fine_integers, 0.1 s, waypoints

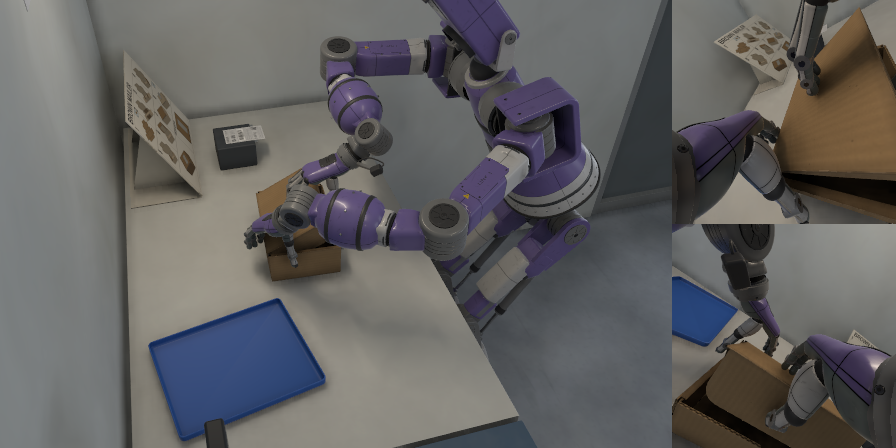R 525 45 131, 26 -2 -97, 96 -6 26, 67, tips 15 6 124, 21 88 125, 4 88 125, -13 88 121. L 627 118 71, 0 0 -100, -57 82 0, 96, tips 15 12 123, 21 -105 124, 4 -106 125, -13 -107 121. Base. Camera 758 1210 1063, -19 -74 -64, -97 25 0
52458,4509,13089,21390,20171,2644,6680,1477,618,12422,2115,8797,12542,380,8799,12537,-1290,8848,12124,62707,11826,7091,9417,-29918,17,9600,1488,1246,12281,2135,-10503,12404,396,-10629,12548,-1256,-10687,12126,0,0,0

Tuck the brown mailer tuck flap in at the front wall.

52563,4502,13212,21294,20221,2751,5228,1641,1236,12439,2058,8805,12520,376,8802,12532,-1286,8852,12120,62517,11833,6906,9467,-29893,15,9600,1501,1105,12361,2334,-9589,12625,403,-10586,12538,-1251,-10705,12120,0,-34,2
